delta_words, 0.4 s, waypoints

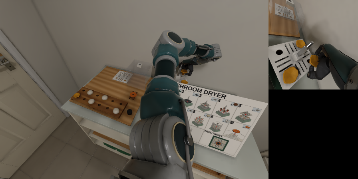R 354 450 612, 0 100 0, -44 0 90, 22, tips 17 21 106, 17 72 108, 6 45 65, -10 42 58, -21 41 53. Base. Head -68 45. Camera 614, 0 71 70, 100 0 0

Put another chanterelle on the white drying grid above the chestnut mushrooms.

R left 3 down 25 away 8 tipaway 0 close 15t500503499i500496499m500500500r500500499l500500500 B500500500
